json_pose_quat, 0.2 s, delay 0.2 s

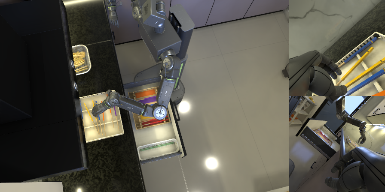R 203 -392 217, 9 33 -94, 25 91 34, 1, tips 19 27 105, 18 52 106, 4 29 64, -7 28 54, -17 30 50. L 608 214 283, 22 0 -98, -97 10 -22, 22, tips 13 -22 105, 18 -57 105, 3 -57 105, -10 -58 102, -23 -59 92. Base. Camera 507 748 1847, -14 -30 -94, -90 44 -1
{"right": {"position": [0.203, -0.392, 0.217], "rotation": [0.024, 0.131, 0.976, 0.173], "gripper": 0.001, "thumb": [0.019, 0.027, 0.105], "index": [0.018, 0.052, 0.106], "middle": [0.004, 0.029, 0.064], "ring": [-0.007, 0.028, 0.054], "little": [-0.017, 0.030, 0.050]}, "left": {"position": [0.608, 0.214, 0.283], "rotation": [0.083, -0.667, 0.737, -0.074], "gripper": 0.022, "thumb": [0.013, -0.022, 0.105], "index": [0.018, -0.057, 0.105], "middle": [0.003, -0.057, 0.105], "ring": [-0.010, -0.058, 0.102], "little": [-0.023, -0.059, 0.092]}, "base": [0.000, 0.000, 0.000]}

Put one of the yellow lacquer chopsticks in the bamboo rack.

{"right": {"ring": [-0.007, 0.028, 0.055], "little": [-0.016, 0.029, 0.050]}, "left": {"position": [0.671, 0.188, 0.262], "rotation": [-0.007, -0.709, 0.705, 0.009], "gripper": 0.023, "middle": [0.004, -0.057, 0.105], "little": [-0.023, -0.060, 0.092]}}
